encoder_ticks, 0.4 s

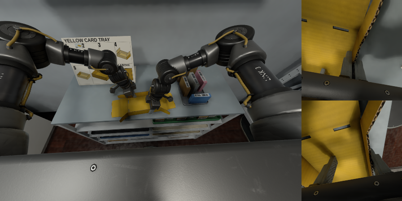R joints 91 10 -114 111 -52 -9 92, 420 -12 16, 0 26 -96, -100 -8 -2, 66. L joints 96 19 -120 101 -45 1 88, 511 85 21, 4 -27 -96, 99 12 1, 2. Torso joints 739. Base. Head -3 58. Camera 116 -4 580, 53 -3 -85, -5 -100 0
3089,2166,756,3314,1451,1944,3099,66,3141,2265,677,3200,1537,2055,3047,2,739,0,0,2048,2014,2709

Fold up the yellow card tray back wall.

3077,2165,752,3289,1456,1964,3082,66,3131,2262,675,3186,1541,2058,3038,0,738,0,0,2048,2015,2709
